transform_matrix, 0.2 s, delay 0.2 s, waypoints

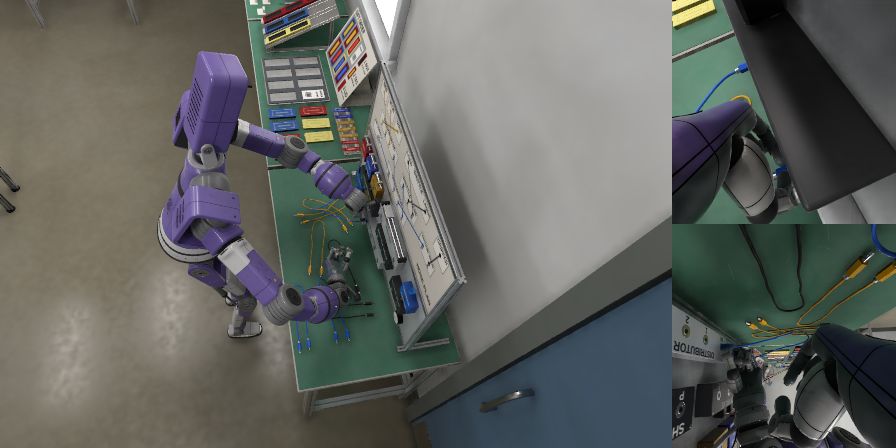R 456 -151 146, 52 76 39, -32 60 -73, 6, tips 18 32 106, 18 62 107, 6 44 74, -10 41 66. L 564 -5 56, 25 -36 -90, -1 -93 37, 2, tips 18 -34 107, 19 -56 108, 7 -45 62, -10 -43 56. Base. Camera 153 -886 1576, 17 50 -85, 98 -19 8
right matrix: 0.790 -0.320 0.523 0.456 -0.258 0.601 0.756 -0.151 -0.556 -0.732 0.393 0.146; gripper: 0.006; thumb: 0.018 0.032 0.106; index: 0.018 0.062 0.107; middle: 0.006 0.044 0.074; ring: -0.010 0.041 0.066
left matrix: 0.969 -0.007 0.249 0.564 0.085 -0.931 -0.356 -0.005 0.234 0.366 -0.901 0.056; gripper: 0.002; thumb: 0.018 -0.034 0.107; index: 0.019 -0.056 0.108; middle: 0.007 -0.045 0.062; ring: -0.010 -0.043 0.056
base: 0.000 0.000 0.000

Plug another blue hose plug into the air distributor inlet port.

right matrix: 0.795 -0.317 0.517 0.457 -0.256 0.597 0.760 -0.151 -0.550 -0.737 0.393 0.146; gripper: 0.007; thumb: 0.017 0.031 0.107; index: 0.018 0.063 0.108; middle: 0.006 0.044 0.075
left matrix: 0.968 -0.005 0.249 0.564 0.086 -0.930 -0.356 -0.005 0.234 0.366 -0.901 0.056; gripper: 0.012; thumb: 0.018 -0.026 0.107; index: 0.017 -0.064 0.108; middle: 0.007 -0.044 0.068; ring: -0.010 -0.042 0.061
